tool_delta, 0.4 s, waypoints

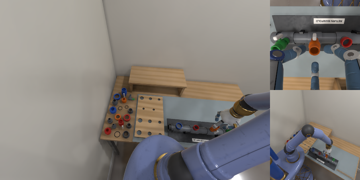R 504 682 271, 1 100 1, -81 0 58, 44, tips 0 -30 146, 26 15 146, -26 15 147. Base. Camera 843, 0 79 62, 100 0 0

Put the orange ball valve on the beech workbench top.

R500500525500500500499t500500500i500500500m500500500 B500500500
